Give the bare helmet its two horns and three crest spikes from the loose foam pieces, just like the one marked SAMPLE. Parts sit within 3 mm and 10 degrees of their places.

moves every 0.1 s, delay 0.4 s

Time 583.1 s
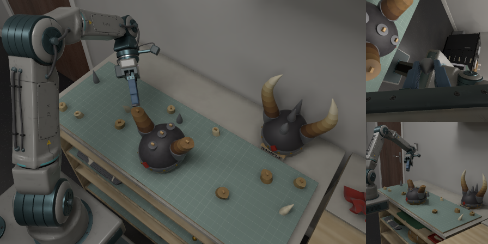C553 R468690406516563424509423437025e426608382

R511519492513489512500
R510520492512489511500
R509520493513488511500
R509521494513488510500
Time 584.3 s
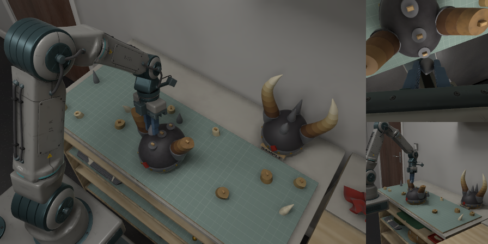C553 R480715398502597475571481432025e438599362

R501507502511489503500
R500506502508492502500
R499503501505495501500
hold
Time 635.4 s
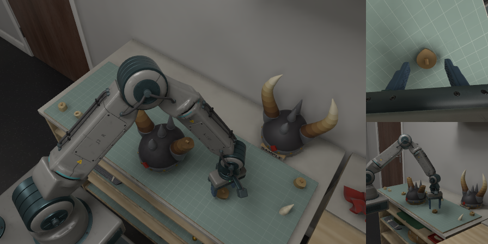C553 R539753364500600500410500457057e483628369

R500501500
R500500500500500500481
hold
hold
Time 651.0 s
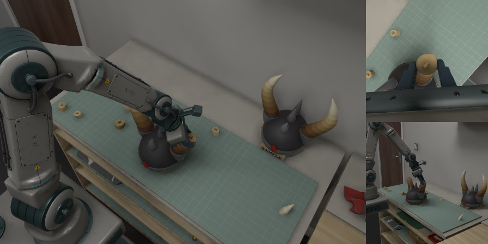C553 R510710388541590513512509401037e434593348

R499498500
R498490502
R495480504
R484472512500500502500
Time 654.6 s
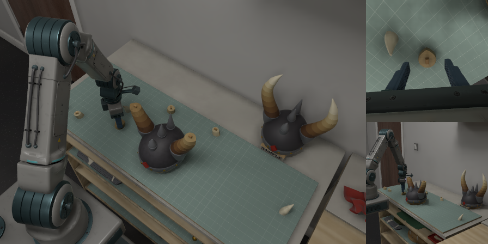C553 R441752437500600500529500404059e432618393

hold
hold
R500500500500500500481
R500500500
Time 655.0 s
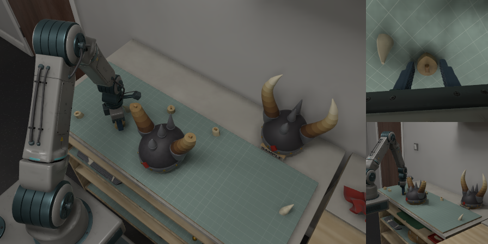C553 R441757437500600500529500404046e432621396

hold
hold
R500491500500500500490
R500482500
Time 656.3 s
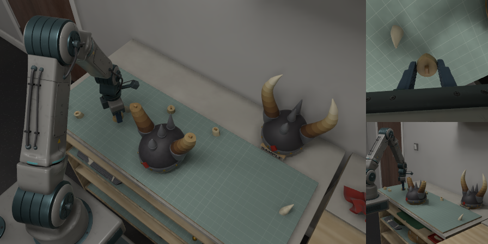C553 R441743437500600500549500413038e433611386

R501475499500479500500
R502475499500480500500
R502474499500480500500
R502475498500480500500
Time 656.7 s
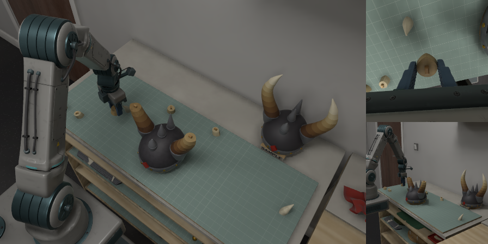C553 R441732437500600500572500431038e434606378

R503475498500480500500
R505475497500480500500
R506476496499480500500
R508477495500480500500
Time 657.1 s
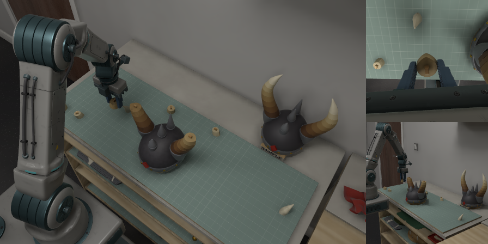C553 R442720436500600500591500459038e435602371

R510478494500480500500
R512479492500480500500
R513480491500480500500
R515483490500480500500
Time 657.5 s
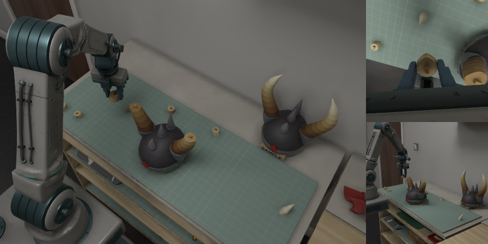C553 R444711435500600500599500483038e436599364

R517486489500480500500
R517490489500480499500
R517494489499480499500
R516498490499479500500
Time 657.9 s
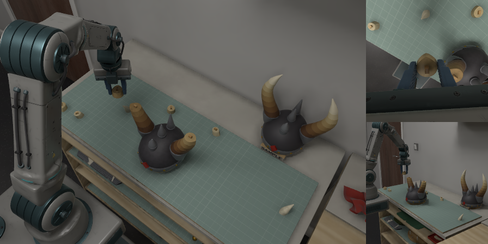C553 R449703432500600501599500512038e437596357

R515502491500479500500
R513506492500480500500
R511508492500480500500
R508509495500480500500
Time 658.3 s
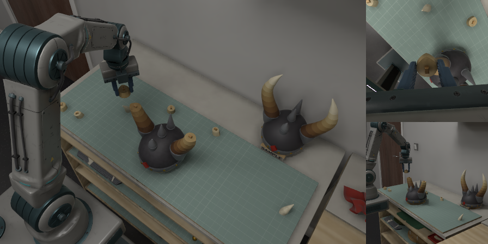C553 R456699427500600500591500541038e438595354

R505509497500481499500
R503508498500484499500
R501506499500488500500
R501504499
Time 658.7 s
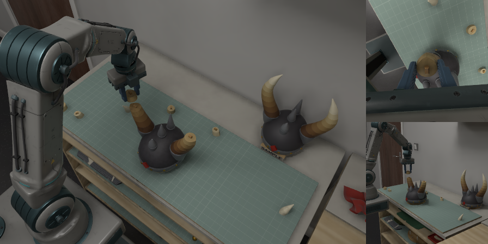C553 R462701424500600500575500566038e440595353

R500502500500498500500
R500500500
hold
hold
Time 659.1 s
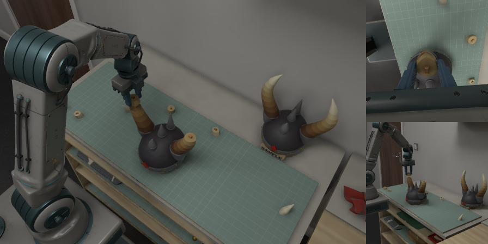C553 R463704424500600500560500580038e442596353

hold
R497499502
R495499504500499500500
R493498505
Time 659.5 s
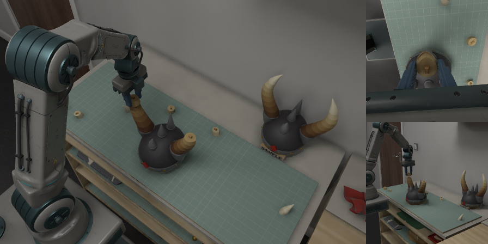C553 R463705423500600500560500580038e442596353

R494498505
R496499503
hold
hold
hold
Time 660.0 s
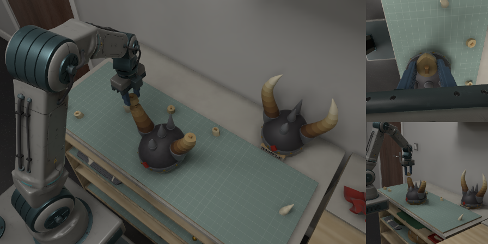C553 R460704425500600500559500581038e441596354

R501500499
R503500497
R504501496
R504501496
R504502496
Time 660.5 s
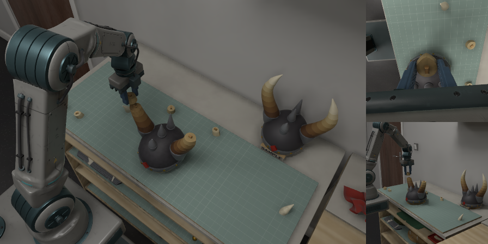C553 R460704426500600500559500581038e441596354

R504502496
R504502496
R503502496
R503503497
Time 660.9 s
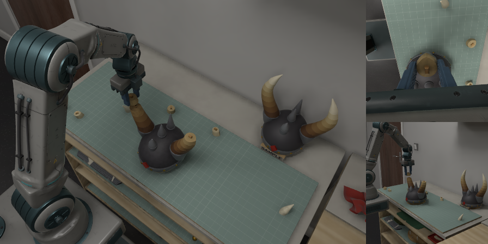C553 R461704424500600500559500581038e442596354

R502503498
R501504499
R500505500
R500505500
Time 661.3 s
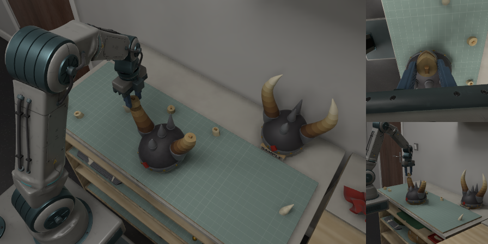C553 R463705422500600500559500581038e442596353

R500506500
R500506500
R500508499
R501508500
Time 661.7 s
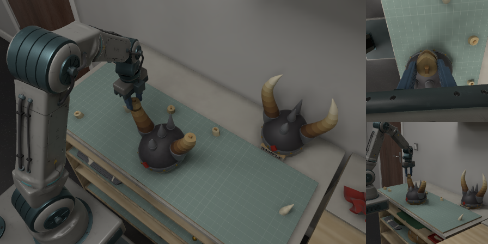C553 R463707422500600500559500581038e443596354

R500505500
R500506500
R501500500
hold
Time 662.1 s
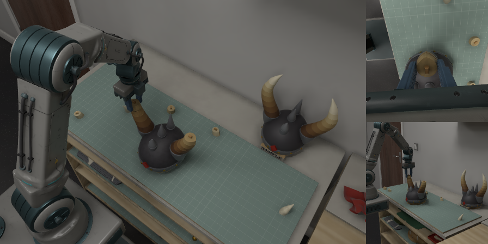C553 R463709422500600500559500581038e444597355

hold
hold
hold
hold
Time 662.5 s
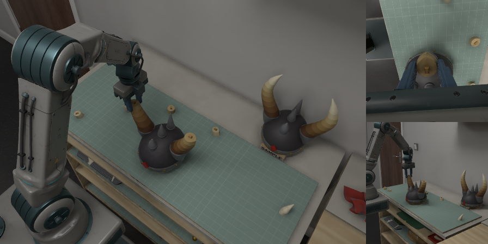C553 R463709422500600500559500581038e444597355

R500501499500500500515
hold
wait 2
R501495501
R503487503
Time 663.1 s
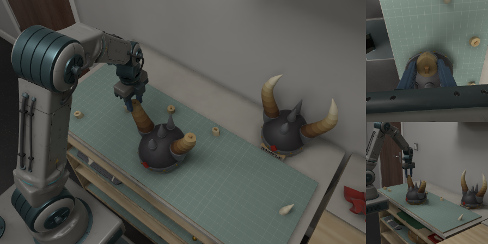C553 R463710422500600500559500581051e444597355

R506480507
R511478513
R516482519
R519488522
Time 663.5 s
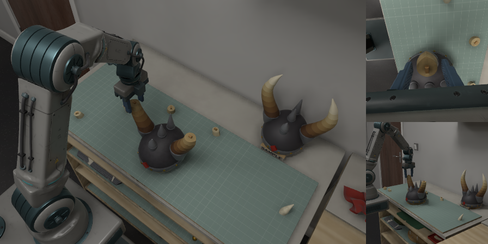C553 R464706423500600500559500581053e443597354

R520496523500500500507
R520505523
R519515522
R518522521501502500500
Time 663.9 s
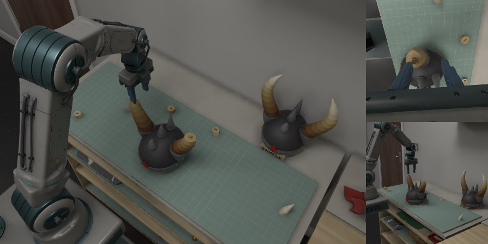C553 R469700430500600500559500581053e446598356

R517527519501505500500
R515530518500511500500
R514531517500515499500
R513532516500517499500
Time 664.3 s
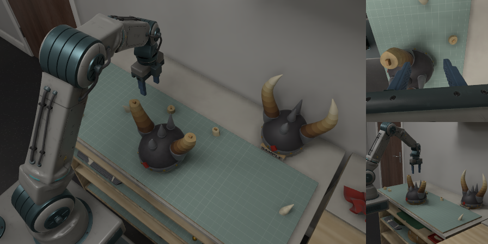C553 R477705439500600500560500580060e453604365

R513532515501518500500
R514533515501519500500
R513533515500519500500
R512533514500518500500
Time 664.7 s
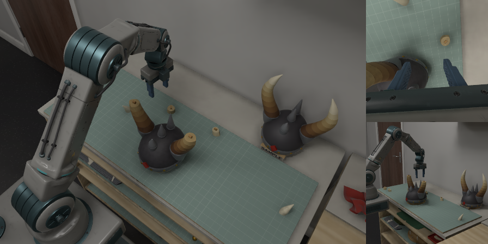C553 R484720447500600500576500565060e458613375

R511532513500518500500
R510531511501518500500
R507528509501518500500
R506524506500518499500
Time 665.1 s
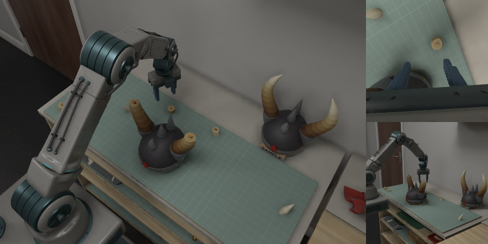C553 R489732452500600500589501545060e462623385

R504519504500517499500
R502515502500513500500
R501509501500508500500
R501504500501504500500
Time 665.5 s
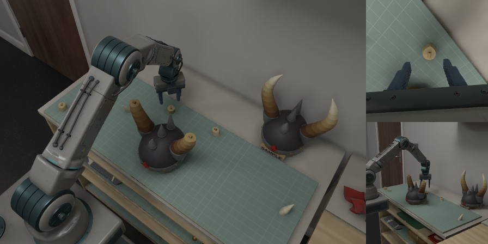C553 R492745456500600500599500517060e464632391

hold
hold
hold
R499511501
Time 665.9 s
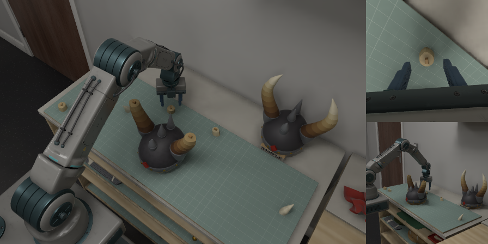C553 R493748457500600500600500507060e464634394

R499522501499500500488
R499523501
R500515501500499500494
R500508499
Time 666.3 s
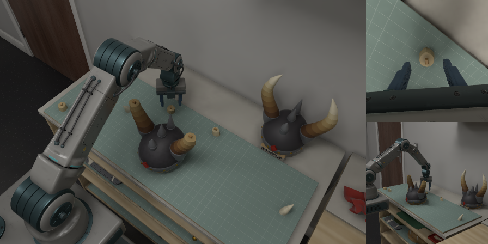C553 R493749457500600501600500506060e464635394

R500505499
R500503500
hold
R500500500
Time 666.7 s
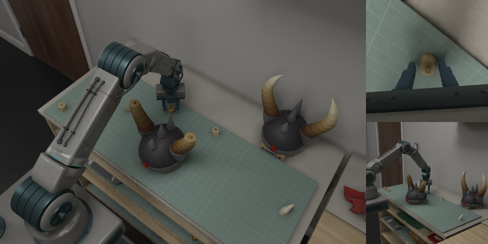C553 R492757457500600500600500507042e465640396

R500500500500500500481
hold
hold
hold
hold
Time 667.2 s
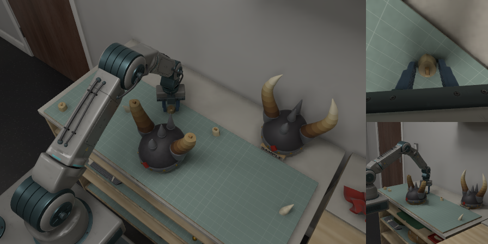C553 R492757457500600500600500507042e465640397

hold
R499488499
R498475498
R495460494500496500500
R491452490500492500500
R487447487500487500500
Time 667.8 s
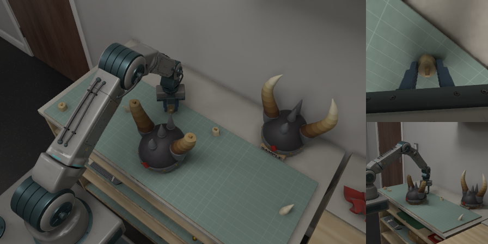C553 R492756457500600500600500507033e465639396

R485447484500485500500
R484448482499483500500
R483448481499483500500
R481448480499483500500
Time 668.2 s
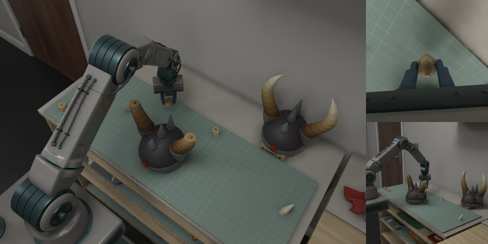C553 R489737453500600501598500518033e461625388

R481449479500483501500
R479451478500483501500
R478454476499484500500
R474462473499484500500
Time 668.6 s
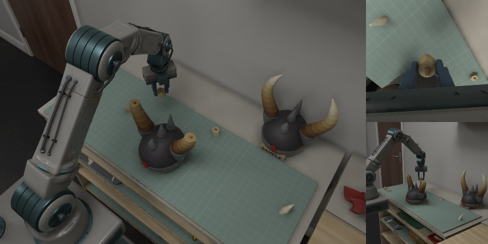C553 R482716446501600500591499541033e454611375

R471473470500483500500
R472491469500483501500
R474506472499484500500
R482516481499487500500
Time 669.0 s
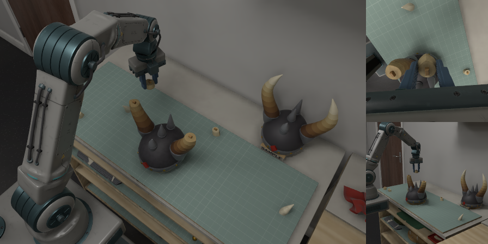C553 R472697436501600500579499562033e446599360

R490516490499490500500
R496510496500494501500
R499504499
hold
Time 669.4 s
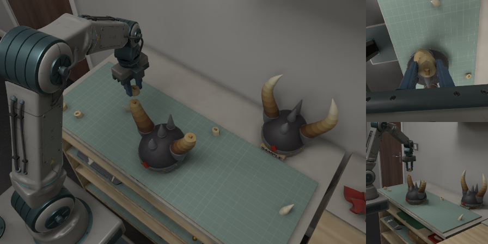C553 R462697425501600500563499578033e439594351

hold
hold
R502501499500501499500
R504502498500502499500
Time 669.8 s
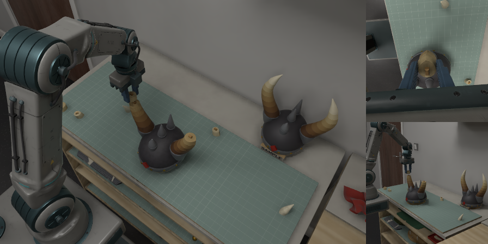C553 R461700424500600500559500581033e439595351

R504503497
R504503498500501500500
R503504498
R501505499
R500506500
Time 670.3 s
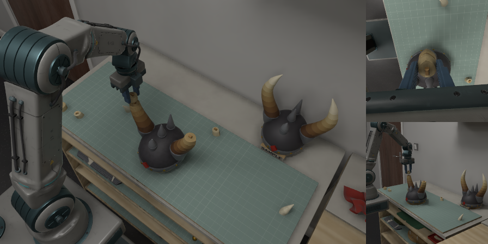C553 R462700423501600500560500580033e439595351

R500506500
R500506500
R500506500
R500506500
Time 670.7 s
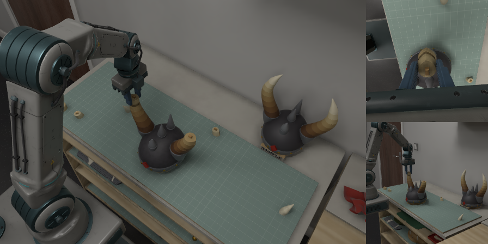C553 R463703423501600500560499580033e440595352

R500506500
R500500500
hold
hold
